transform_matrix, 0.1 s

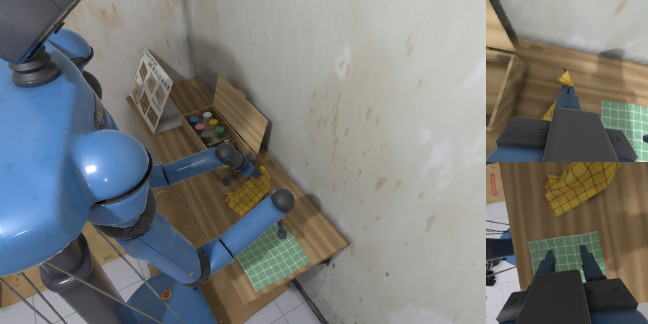R 482 -82 916, 0 43 -90, 100 0 0, 50. L 571 102 929, 61 1 -79, 1 -100 0, 2. Base. Camera 78 -659 1900, 35 62 -71, 87 -50 -1
right matrix: -0.003 1.000 -0.001 0.482 0.902 0.003 0.431 -0.082 0.431 0.001 -0.902 0.916; gripper: 0.050
left matrix: 0.792 0.007 0.610 0.571 0.005 -1.000 0.005 0.102 0.610 -0.001 -0.792 0.929; gripper: 0.002
base: 0.000 0.000 0.000

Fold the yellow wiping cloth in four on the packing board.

right matrix: -0.003 1.000 -0.001 0.482 0.902 0.003 0.431 -0.082 0.431 0.000 -0.902 0.916
left matrix: 0.794 0.007 0.608 0.577 0.007 -1.000 0.002 0.102 0.608 0.002 -0.794 0.925; gripper: 0.000
